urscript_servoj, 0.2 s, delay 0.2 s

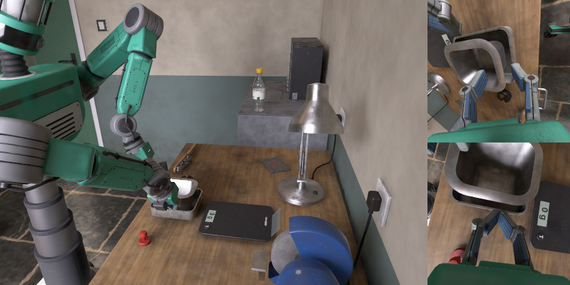R joints 103 16 52 99 -57 -23 -36, 470 21 69, -2 57 -82, 100 4 0, 0. L joints 130 1 40 132 -114 -44 46, 380 98 102, 39 2 -92, -92 -4 -39, 44. Torso joints 305. Base. Camera 804 -716 642, -23 88 -41, 97 24 -4
servoj([1.7995, 0.2763, 0.9124, 1.7245, -0.9918, -0.4000, -0.6288]) # right
rq_move(255) # right
servoj([2.2607, 0.0092, 0.7039, 2.3107, -1.9829, -0.7646, 0.8097]) # left
rq_move(158) # left
set_torso([0.305])
set_base([0.000, 0.000, 0.0000])

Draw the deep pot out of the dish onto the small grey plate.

servoj([1.7560, 0.2320, 0.8906, 1.6822, -1.0033, -0.3615, -0.6291]) # right
servoj([2.1860, -0.0025, 0.6669, 2.2685, -2.0609, -0.7726, 0.8431]) # left
